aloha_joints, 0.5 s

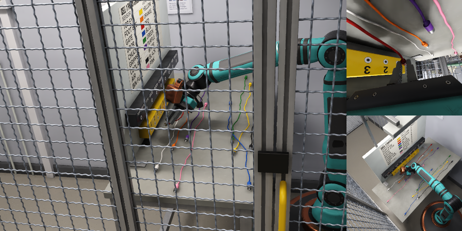R joints -9 0 111 57 55 -98, 685 259 83, 25 74 -62, -96 24 -11, 13. Camera -253 1452 901, 54 -70 -47, -82 -57 -9
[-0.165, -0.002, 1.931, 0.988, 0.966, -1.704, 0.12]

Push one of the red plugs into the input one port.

[-0.286, -0.129, 2.013, 0.808, 0.604, -1.157, 0.00]
